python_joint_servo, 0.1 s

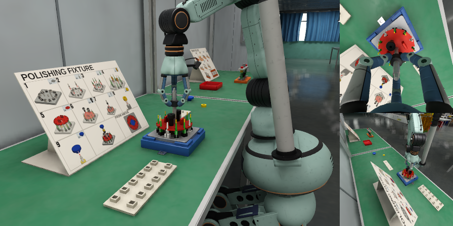R joints -54 -3 111 -11 65 -56, 241 288 148, 0 0 -100, -40 92 0, 22, tips 0 -19 146, 17 9 147, -16 10 146. Torso joints 102. Base. Camera -66 1028 347, 38 -88 -29, -92 -40 0
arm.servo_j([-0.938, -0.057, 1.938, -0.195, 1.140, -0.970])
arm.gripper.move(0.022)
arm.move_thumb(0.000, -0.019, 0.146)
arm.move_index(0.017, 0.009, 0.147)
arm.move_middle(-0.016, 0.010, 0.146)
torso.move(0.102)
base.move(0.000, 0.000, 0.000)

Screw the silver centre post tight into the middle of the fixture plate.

arm.servo_j([-0.938, -0.058, 1.936, -0.193, 1.143, -0.498])
arm.gripper.move(0.008)
arm.move_thumb(0.000, -0.012, 0.143)
arm.move_index(0.005, 0.003, 0.141)
arm.move_middle(-0.006, 0.003, 0.141)
